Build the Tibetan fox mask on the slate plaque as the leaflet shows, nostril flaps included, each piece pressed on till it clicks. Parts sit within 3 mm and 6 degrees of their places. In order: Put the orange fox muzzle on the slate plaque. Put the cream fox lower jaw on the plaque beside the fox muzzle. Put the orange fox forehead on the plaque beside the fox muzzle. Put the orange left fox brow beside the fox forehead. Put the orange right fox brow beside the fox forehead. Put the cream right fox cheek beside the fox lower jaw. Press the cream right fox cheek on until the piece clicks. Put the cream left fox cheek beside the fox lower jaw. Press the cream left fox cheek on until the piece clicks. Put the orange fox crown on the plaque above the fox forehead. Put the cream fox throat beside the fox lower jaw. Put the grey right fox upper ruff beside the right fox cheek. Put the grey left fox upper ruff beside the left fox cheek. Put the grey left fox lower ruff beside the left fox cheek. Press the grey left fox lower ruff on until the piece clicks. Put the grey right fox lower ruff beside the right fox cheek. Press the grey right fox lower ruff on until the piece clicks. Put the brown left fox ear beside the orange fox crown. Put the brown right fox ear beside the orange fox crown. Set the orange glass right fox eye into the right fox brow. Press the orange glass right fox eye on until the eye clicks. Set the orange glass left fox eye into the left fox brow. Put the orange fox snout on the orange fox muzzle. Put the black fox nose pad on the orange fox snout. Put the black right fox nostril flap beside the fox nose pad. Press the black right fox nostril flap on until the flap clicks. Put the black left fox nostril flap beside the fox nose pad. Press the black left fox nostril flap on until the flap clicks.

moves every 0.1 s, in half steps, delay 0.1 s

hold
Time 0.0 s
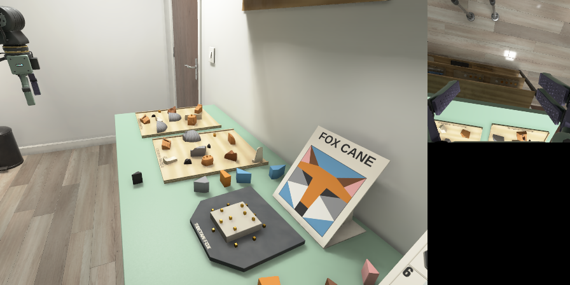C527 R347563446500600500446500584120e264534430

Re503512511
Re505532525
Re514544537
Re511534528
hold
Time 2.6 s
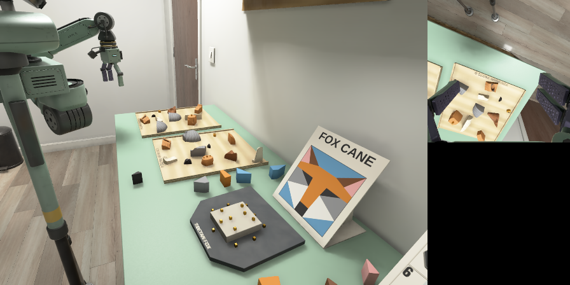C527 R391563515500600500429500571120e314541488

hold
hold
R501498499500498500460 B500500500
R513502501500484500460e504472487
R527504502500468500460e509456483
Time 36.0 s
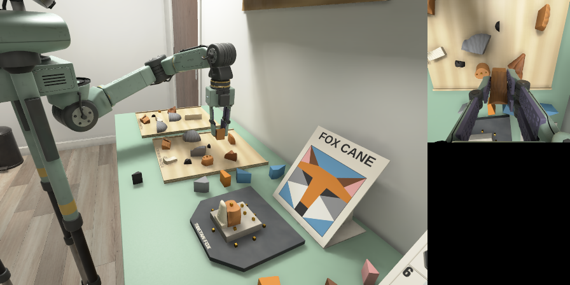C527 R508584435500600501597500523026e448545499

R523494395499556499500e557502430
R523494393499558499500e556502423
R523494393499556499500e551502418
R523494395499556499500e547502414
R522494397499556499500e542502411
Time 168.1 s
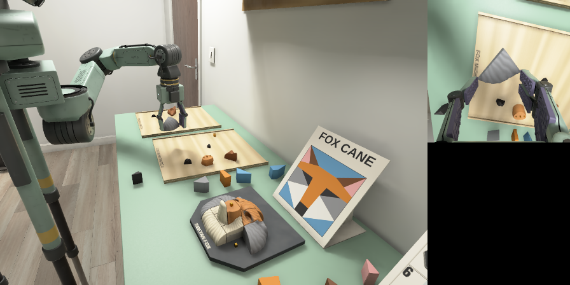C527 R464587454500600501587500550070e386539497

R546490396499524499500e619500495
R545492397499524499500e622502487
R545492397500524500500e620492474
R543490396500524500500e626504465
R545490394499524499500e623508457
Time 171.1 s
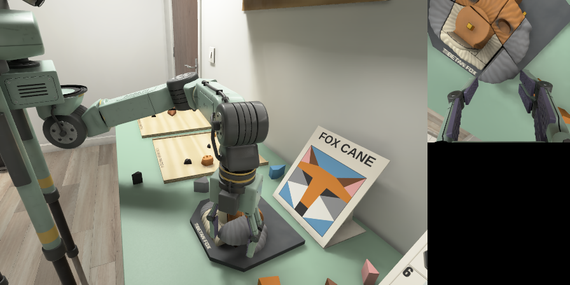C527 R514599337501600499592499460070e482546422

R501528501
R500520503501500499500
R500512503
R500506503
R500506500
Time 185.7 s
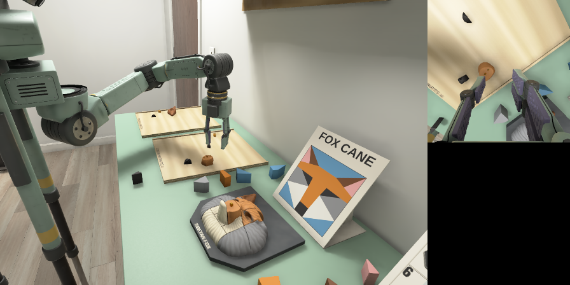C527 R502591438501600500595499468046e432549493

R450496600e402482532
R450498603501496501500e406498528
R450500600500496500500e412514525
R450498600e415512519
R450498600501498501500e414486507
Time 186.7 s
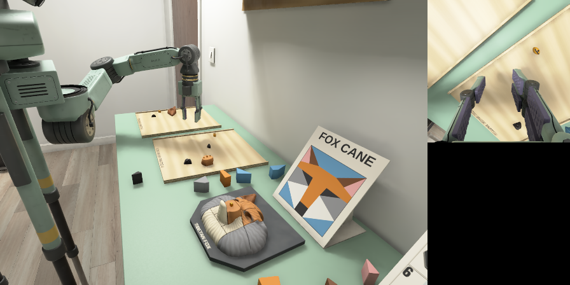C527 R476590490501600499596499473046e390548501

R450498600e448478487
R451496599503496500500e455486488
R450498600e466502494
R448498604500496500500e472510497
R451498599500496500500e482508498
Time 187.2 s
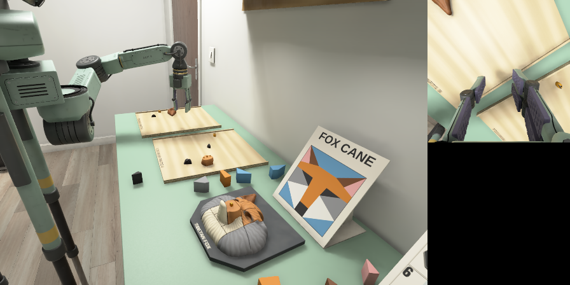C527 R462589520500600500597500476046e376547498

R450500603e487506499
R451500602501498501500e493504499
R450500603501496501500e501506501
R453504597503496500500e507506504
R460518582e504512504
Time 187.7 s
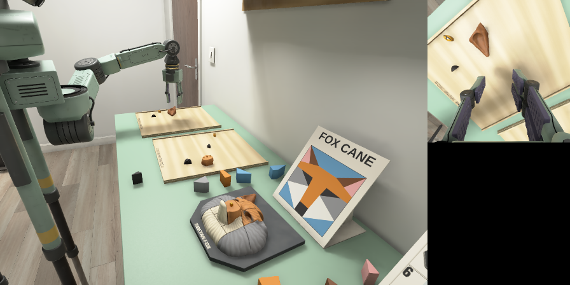C527 R448589547500600499598500479046e375549499

R468532568503498500500e506516506
R483542542
R494540517
R500524503
hold
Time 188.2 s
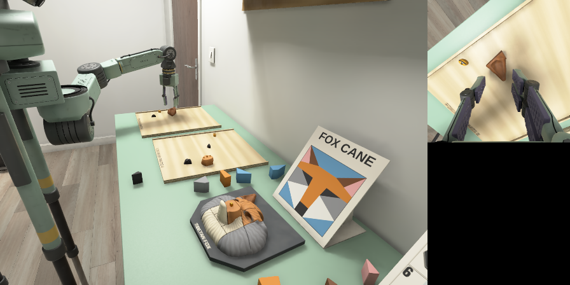C527 R443598556500600500598500480046e375554500

hold
hold
R500516497
R499530496
R499538499
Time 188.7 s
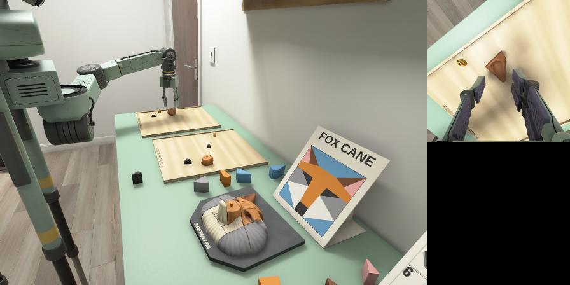C527 R443600556500600500598500480046e375555500

R500534500
R500534500e496512501
R500530500
R499520499
R500510500
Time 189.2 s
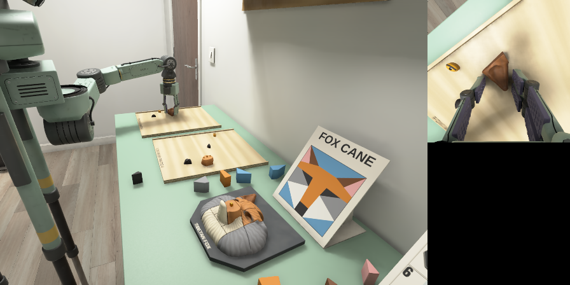C527 R443609556500600500598500480046e373560500

hold
hold
R500500500499500501482
hold
hold
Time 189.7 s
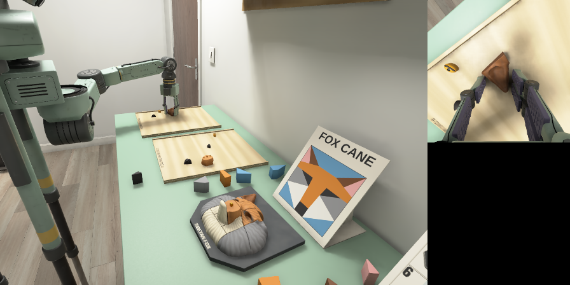C527 R443609556500600500598500480043e373560500

hold
hold
hold
hold
hold
R503476497
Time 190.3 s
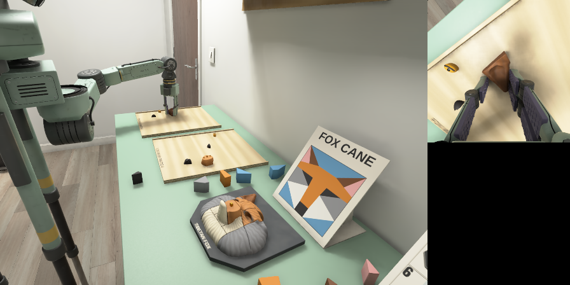C527 R443609556500600500598500480035e373560500

R504454490
R514444469501494499500
R526450446500488500500e496468493
R539460425500484500500e496470493
R546472410499480501500e500476494
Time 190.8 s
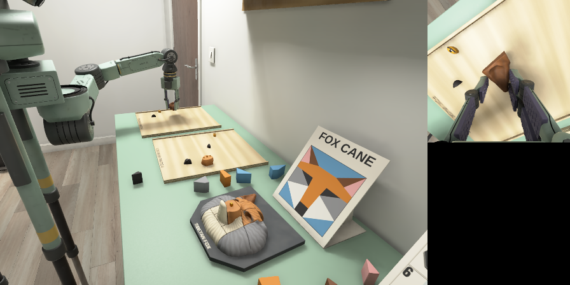C527 R447598548500600501599500486035e373555499

R549482404497480500500e503484497
R550484403497480500500e510484499
R549486404497478500500e513484499
R550486400499478499500e518480499
R550484400499480499500e524476499
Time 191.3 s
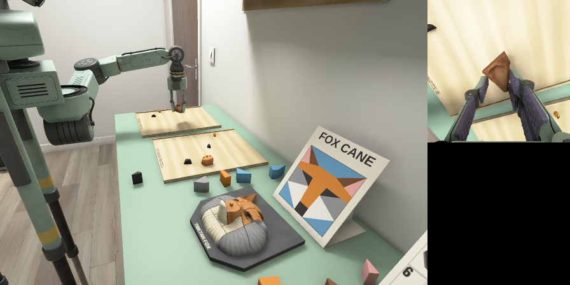C527 R461593520500600501600500507035e375548498

R549486404497480500500e531478500
R549490404499478501500e538480502
R550494403500478500500e542478500
R550496403499480499500e544478499
R550496400499480499500e551476498
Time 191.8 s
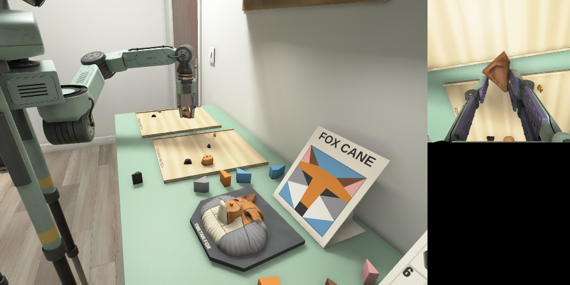C527 R473591496500600501597500525035e383543498

R549496404499480499500e555476496
R550496400499478499500
R550496400497478500500e574504500
R552496401500478500500e579506498
R549498404500480500500
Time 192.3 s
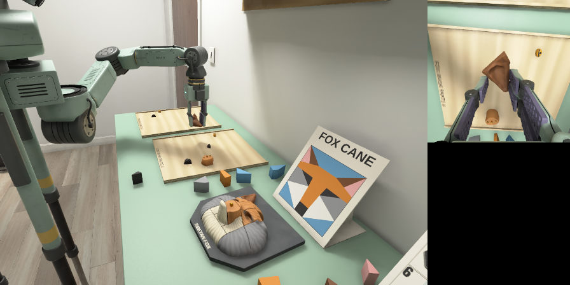C527 R486590470500600500590500543035e399538497

R546498404500480500500e584506491
R549496401499478499500
R552498401499478499500
R550496403499480499500e588498469
R549496401499480499500e591510467
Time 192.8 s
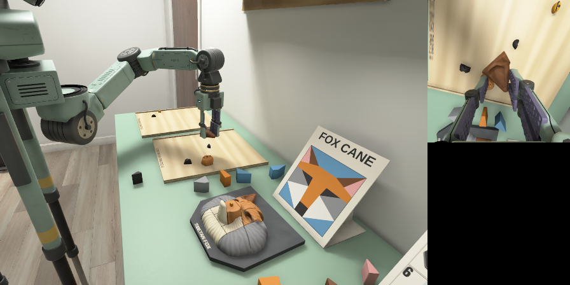C527 R499589444500600500580500560035e422538493

R549496401499480499500e589502457
R550496403500478500500e581486448
R550494403500478500500e585498444
R547496403499480499500e585516444
R549498401499480499500e578510437
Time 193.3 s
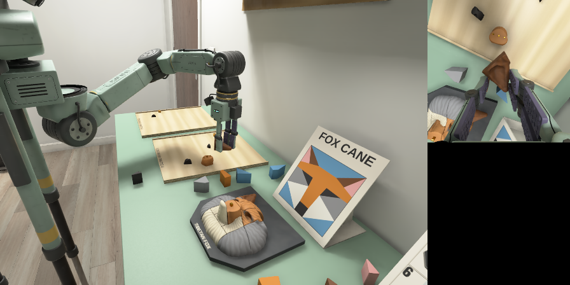C527 R512588418499600500567501574035e445538481

R549498404500480497500e570494428
R549496404500478497500e564490423
R550496403499478499500e560492418
R549498404499480499500e556494414
R550496400499480499500e553500408
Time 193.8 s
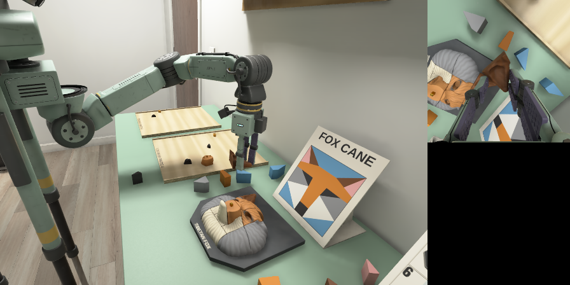C527 R527587389499600500550501587035e467537456

R549496404500480497500e547502406
R550498403500478497500e542502400
R549502404500480497500e536506397
R546508410499480499500e530514400
R539524428499484499500e523520418
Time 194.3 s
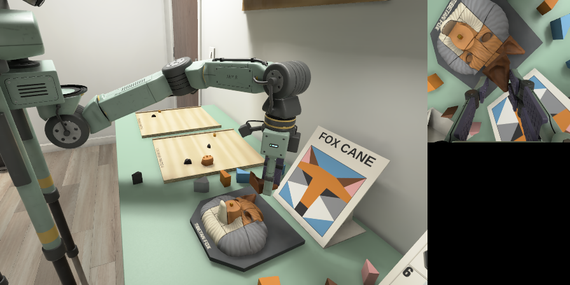C527 R538587365499600500535500594035e477538434

R529538449500490497500
R516544473500494497500
R506540492
R501524501
hold
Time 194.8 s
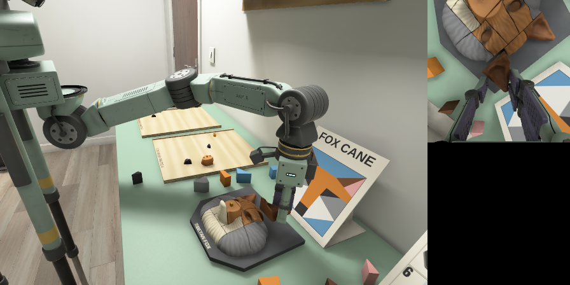C527 R543596356500600500527500596035e481544421

hold
R500500500
R500504500
R499516501
R497528500
R497534500
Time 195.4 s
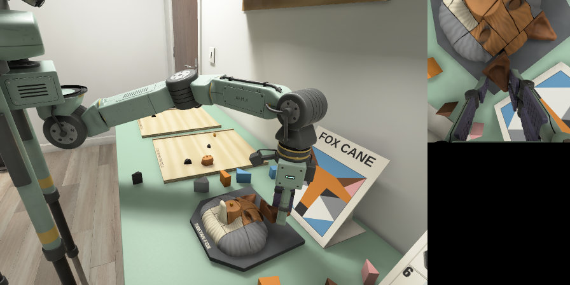C527 R543598356500600500527500596035e481545422

R497532500
R499524501e501504504
R499514501
R499506501
R499506501
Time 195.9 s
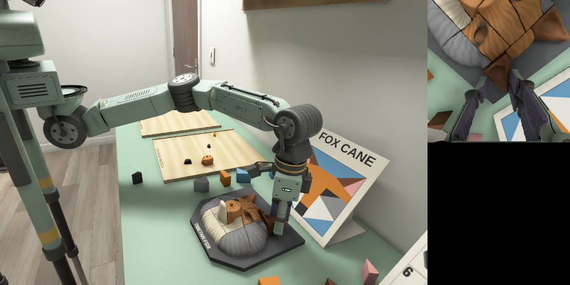C527 R542605356500600500528500596035e482548424

R500506500
hold
R500504500
hold
hold
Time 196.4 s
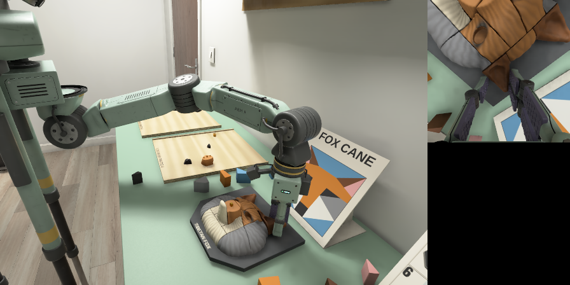C527 R542606356500600500528500596035e482548424

R500504500
R500508500
R500510500
R500506500
R500506500
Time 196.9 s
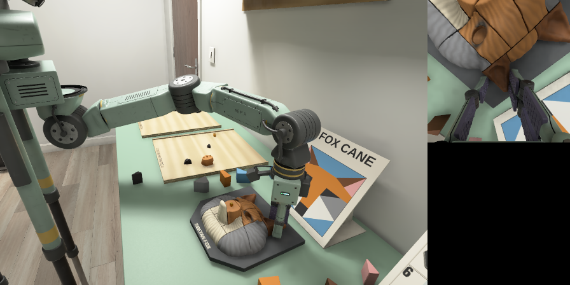C527 R542607356500600500527500596035e482549424

hold
hold
R500502500
R500500500500500500515
R500500500500500500506
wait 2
R501496501
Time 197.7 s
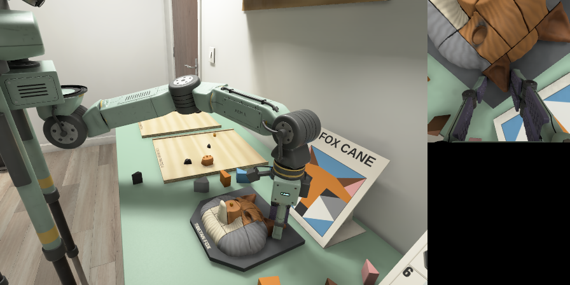C527 R542608356500600500527500596041e482549424

R500474500
R500450503500498500500
R496436513500494500500e492464500
R491438528501486501485
R484450558501474501500
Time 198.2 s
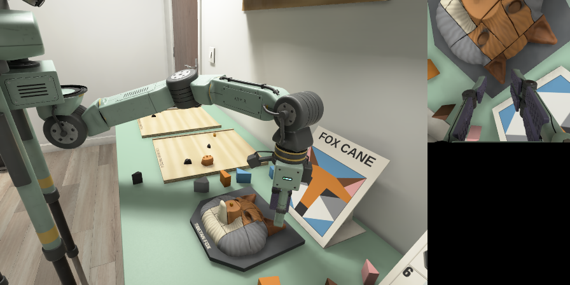C527 R541595359500600500522500597041e480543425

R475468583500462503500
R471484602500452503500e465474593
R468496604499450504500e464490597
R467500612499448504500e464506600
R468502613499448504500e457506596
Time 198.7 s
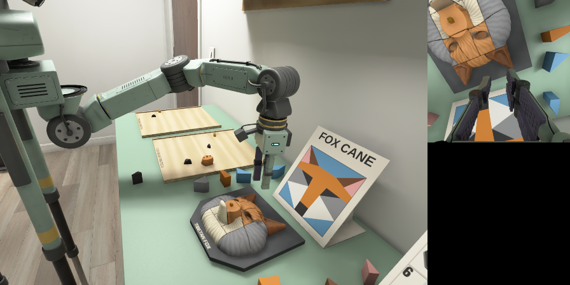C527 R535591381499600499486501599026e474538444

R468502613500448506500e449496587
R468502607500450506500e444492577
R467502612499448504500e444508580
R467502609499448504500e444522577
R468502610499448504500e439514572
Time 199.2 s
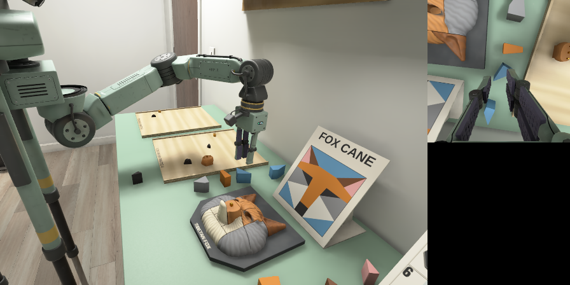C527 R525591414496600496438501579026e457540472

R468502610500448503500e433502563
R468502610500450503500e429498556
R468502607497450503500e430498549
R468502610497448503500e428498546
R470502606499450501500e429498539
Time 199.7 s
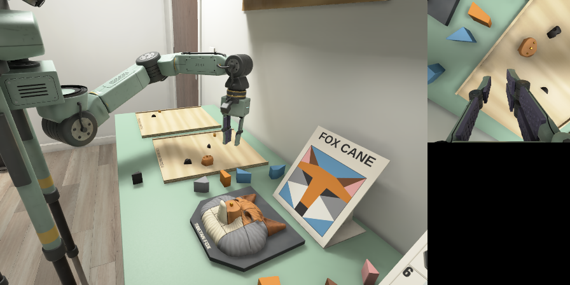C527 R518592440497600493411501545026e441540485

R470504609499450501500e432498533
R470504609499450501500e433500529
R468504610499448501500e435500525
R468504607497450500500e439500521
R470504609497450500500e442502518
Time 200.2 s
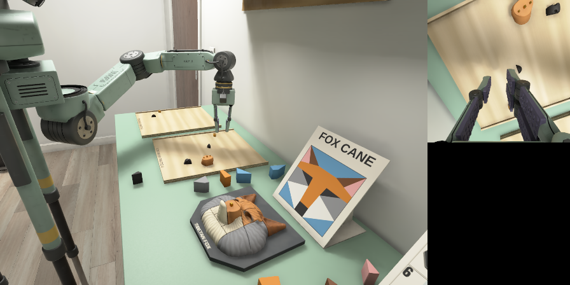C527 R509593473501599490400500495026e419540495

R471510604497452500500e449504514
R473524595499456501500
R478534572500466500500
R487542544500480500500
R496540518500492500500
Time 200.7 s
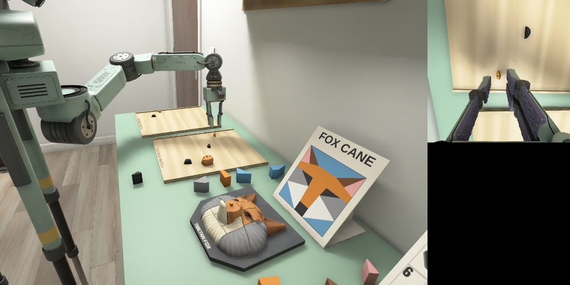C527 R503598493504599489407500462026e410543498

R499526504
hold
R500500500
hold
R501502499500500500494
R500512497501504499500
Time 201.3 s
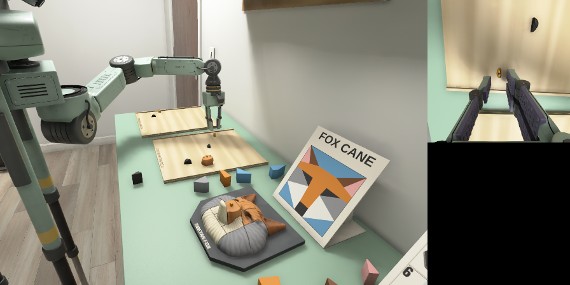C527 R502603494504599489408500461026e409546499

R499524496501510499500
R500528497
R500526500e501504501
R500516500e500498500
R500506500
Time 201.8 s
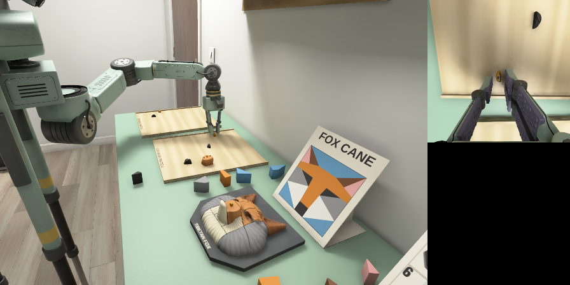C527 R502608494504599489406500465020e409548500

hold
hold
R500500500500500500487
hold
hold
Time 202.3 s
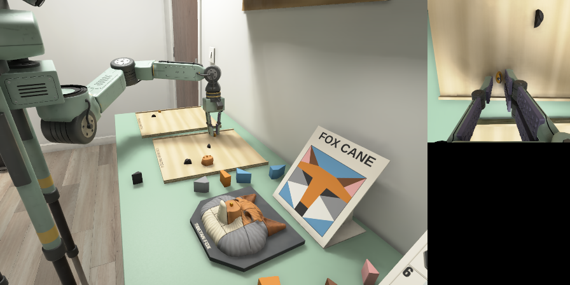C527 R502609494505599489406500465016e409548500

hold
hold
hold
R500500500500500500505
hold
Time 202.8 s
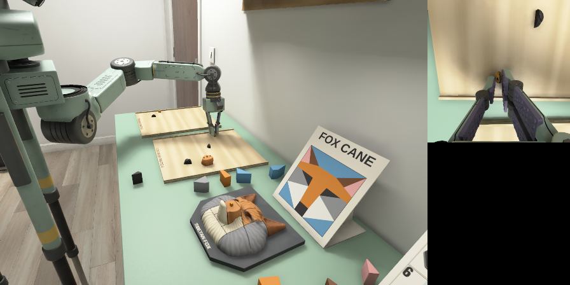C527 R502609494505599489406500465011e409548500

hold
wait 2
R500476497500502500500
R501452490500506500500
R506446466499522501500
R510452436497538500500
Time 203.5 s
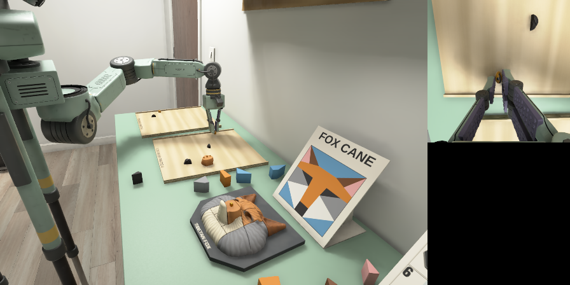C527 R502604493505599489406501467011e409546499

R515466412497554500500e535492490
R518478395494564500500e545498489
R519486388493568501500e557502486
R518488390493566501500e562504483
R518488390494568503500e568506478
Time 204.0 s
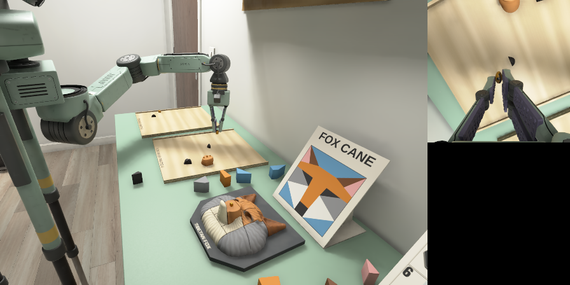C527 R506595470498599485401500516011e419544496

R518488390494568503500e574506472
R519488388494568503500e577506467
R518486390494568503500e581504460
R518488390496568504500e585504450
R518490390497566503500e585502441
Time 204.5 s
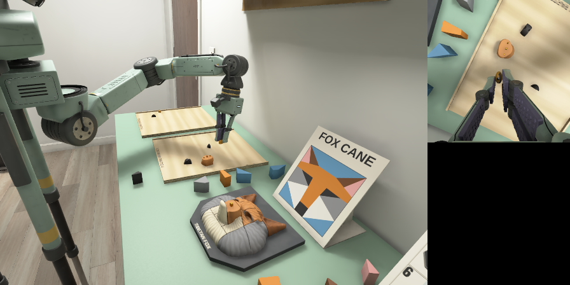C527 R511592440485598486430500571011e439546488

R519488388497568503500e585502433
R518486390499568504500e587502423
R518488393499566504500e580496416
R518490390499568504500e569476404
R518488390500568506500e563474396
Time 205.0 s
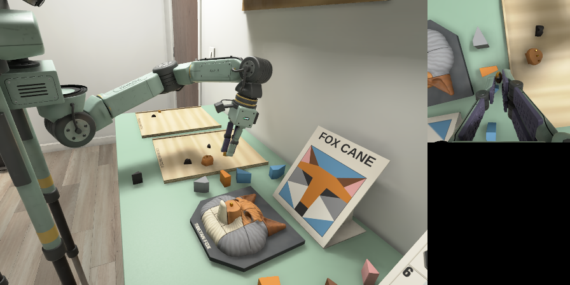C527 R516588408475597498491500600011e465544464

R518486390501568504500e560488390
R521488390500568503500e556498386
R519488391501568504500e546500382
R519486388501570504500e535490373
R519490388503568503500e519478369
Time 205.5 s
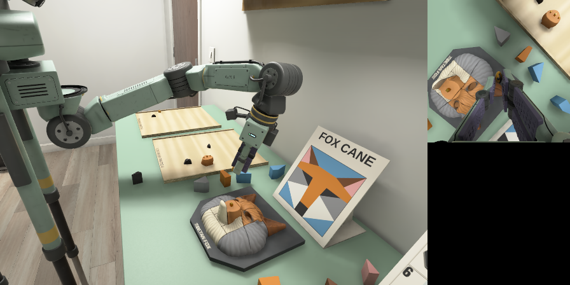C527 R521585382473595514546500589011e477543439

R519498397503564500500e508478377
R518508407503560500500e502490388
R515526427503546500500e502506417
R510542453500530500500e506518455
R507548479500516500500e506522486
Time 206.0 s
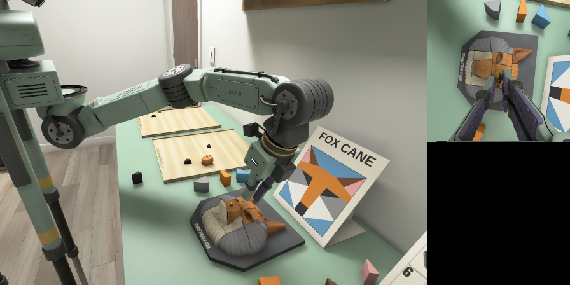C527 R525586355482594530586500551011e480540407

R503544494e506518500
R500526500499500499500
hold
R500500500
hold
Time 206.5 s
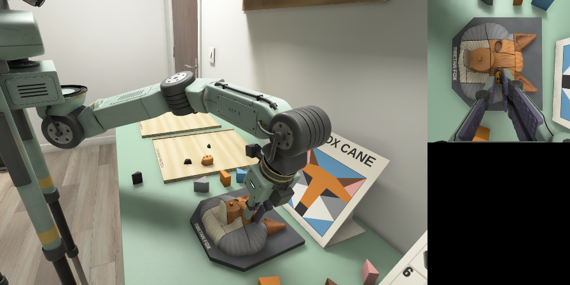C527 R526595353485594531590500544011e481544406

hold
hold
R499504501
R499508501
R499510501
R499508501
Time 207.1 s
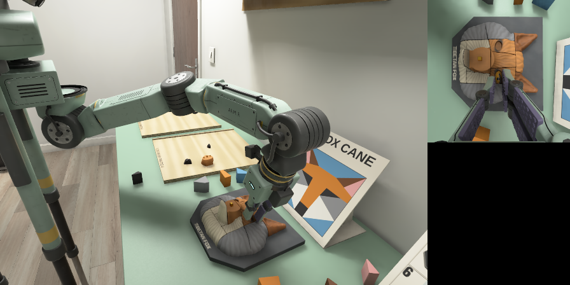C527 R525596353485594530589500545011e481544407

R499508501
R499506501
R500506500
R500504500
hold
